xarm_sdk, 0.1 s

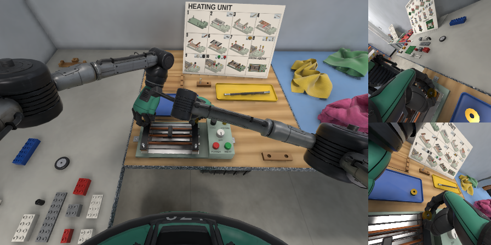R 458 -42 864, 0 0 -100, 85 -53 0, 17, tips 15 30 124, 24 62 125, 6 62 125, -10 41 58, -21 41 53. L 461 136 864, 0 -1 -100, 85 -53 0, 18, tips 13 -29 125, 24 -63 125, 7 -62 126, -10 -41 61, -21 -40 55. Base. Head 0 52. Camera 98 0 1362, 57 0 -82, 0 -100 0
right.set_servo_cartesian([458.0, -42.0, 863.8, 179.8, 0.0, 58.3])
right.set_gripper_position(150)
right.move_thumb(15.1, 30.0, 123.8)
right.move_index(23.7, 61.6, 125.2)
right.move_middle(5.9, 62.1, 124.5)
right.move_ring(-10.2, 41.3, 58.3)
right.move_little(-21.3, 40.9, 52.9)
left.set_servo_cartesian([460.9, 135.6, 864.0, 179.8, 0.2, 58.2])
left.set_gripper_position(161)
left.move_thumb(13.4, -29.4, 124.5)
left.move_index(24.1, -63.0, 125.2)
left.move_middle(6.7, -62.2, 125.8)
left.move_ring(-9.7, -41.1, 60.5)
left.move_little(-21.4, -40.1, 54.8)
base.move(0.0, 0.0, 0.0)
head.move(-0.1, 52.1)

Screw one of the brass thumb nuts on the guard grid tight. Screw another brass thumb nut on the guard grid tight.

right.set_servo_cartesian([458.4, -41.5, 863.4, 179.8, 0.1, 58.6])
right.set_gripper_position(14)
right.move_thumb(15.6, 37.7, 122.3)
right.move_index(23.3, 57.6, 124.1)
right.move_middle(6.0, 58.7, 123.6)
right.move_ring(-10.3, 41.0, 59.7)
right.move_little(-21.1, 40.8, 54.0)
left.set_servo_cartesian([461.0, 135.5, 863.8, 179.9, 0.2, 58.4])
left.set_gripper_position(116)
left.move_thumb(15.6, -32.4, 123.6)
left.move_index(23.9, -61.8, 124.9)
left.move_middle(6.7, -59.5, 124.8)
left.move_ring(-9.8, -41.2, 62.9)
left.move_little(-21.4, -39.6, 57.1)
base.move(0.0, 0.1, 0.0)
